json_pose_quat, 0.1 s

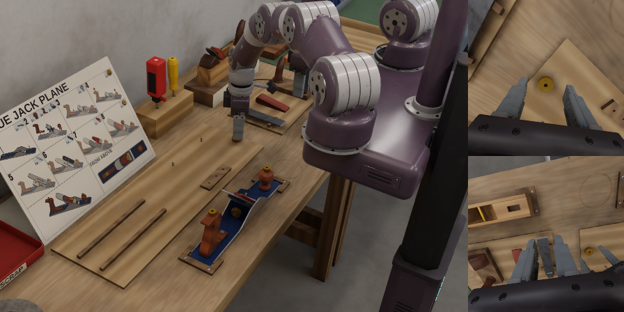R 319 -257 1016, 0 0 -100, 0 100 0, 28. L 447 -139 899, 0 0 -100, -50 87 0, 58. Base. Camera -217 1101 1836, 38 -71 -59, -86 -51 5
{"right": {"position": [0.319, -0.257, 1.016], "rotation": [0.001, 0.001, 1.000, 0.000], "gripper": 0.028}, "left": {"position": [0.447, -0.139, 0.899], "rotation": [0.001, 0.258, -0.966, -0.001], "gripper": 0.058}, "base": [0.000, 0.000, 0.000]}

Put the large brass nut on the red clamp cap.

{"left": {"position": [0.449, -0.138, 0.892], "gripper": 0.042}}
